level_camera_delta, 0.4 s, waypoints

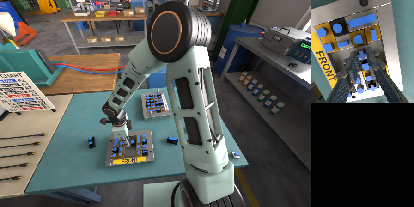R -159 634 324, 1 100 0, -11 0 99, 19. Base. Camera 702, 0 72 69, 100 0 0

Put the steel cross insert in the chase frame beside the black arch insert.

R501510501500500500490 B500500500
